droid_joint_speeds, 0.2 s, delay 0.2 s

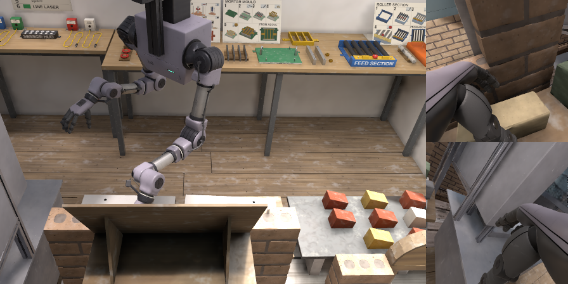R joints -28 1 138 0 -53 1, 373 -272 192, 34 0 -94, 94 0 34, 96, tips 15 -12 123, 26 105 124, 5 106 125, -16 106 122, -40 102 103. L joints 11 0 84 -9 -48 48, 596 277 94, 31 -30 -90, -80 -60 -8, 84, tips 15 3 124, 25 -96 125, 5 -97 125, -15 -97 122, -38 -95 107. Torso joints 458. Base. Camera 1156 1075 1297, -63 -46 -63, -61 79 3

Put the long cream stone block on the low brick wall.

[-0.02, 0.02, 0.01, 0.00, 0.01, 0.02, 0.00, 0.000, 0.000, 0.000, 0.000, 0.000, 0.000, 0.000, 0.000, 0.000, 0.000, 0.000, 0.000, 0.000, 0.000, 0.000, 0.03, 0.00, -0.32, -0.06, 0.29, 0.08, 0.41, 0.000, -0.033, 0.000, -0.003, 0.036, 0.000, 0.000, 0.036, 0.000, 0.002, 0.037, 0.000, 0.009, 0.026, -0.003, 0.000, 0.000, 0.000, 0.00]
